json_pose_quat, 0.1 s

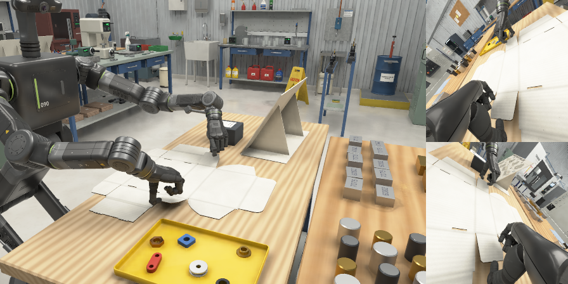R 668 -167 25, 6 10 -99, 49 87 12, 27, tips 14 17 107, 17 75 108, 6 43 75, -10 40 67, -21 39 60. L 665 185 24, 6 -10 -99, -51 85 -12, 27, tips 15 -17 107, 17 -75 107, 6 -44 74, -10 -40 66, -21 -39 60. Base. Camera 1115 -910 538, -36 86 -36, 92 38 1
{"right": {"position": [0.668, -0.167, 0.025], "rotation": [0.018, 0.253, 0.966, 0.056], "gripper": 0.027, "thumb": [0.014, 0.017, 0.107], "index": [0.017, 0.075, 0.108], "middle": [0.006, 0.043, 0.075], "ring": [-0.010, 0.040, 0.067], "little": [-0.021, 0.039, 0.060]}, "left": {"position": [0.665, 0.185, 0.024], "rotation": [0.018, -0.265, 0.962, -0.056], "gripper": 0.027, "thumb": [0.015, -0.017, 0.107], "index": [0.017, -0.075, 0.107], "middle": [0.006, -0.044, 0.074], "ring": [-0.010, -0.040, 0.066], "little": [-0.021, -0.039, 0.060]}, "base": [0.000, 0.000, 0.000]}

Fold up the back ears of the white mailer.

{"right": {"position": [0.669, -0.151, 0.046], "rotation": [0.016, 0.278, 0.959, 0.061], "gripper": 0.023, "thumb": [0.018, 0.021, 0.105], "middle": [0.006, 0.043, 0.074], "ring": [-0.010, 0.040, 0.066]}, "left": {"position": [0.665, 0.168, 0.045], "rotation": [0.015, -0.291, 0.955, -0.059], "gripper": 0.025, "thumb": [0.018, -0.020, 0.106], "middle": [0.006, -0.044, 0.075], "ring": [-0.010, -0.041, 0.066]}}
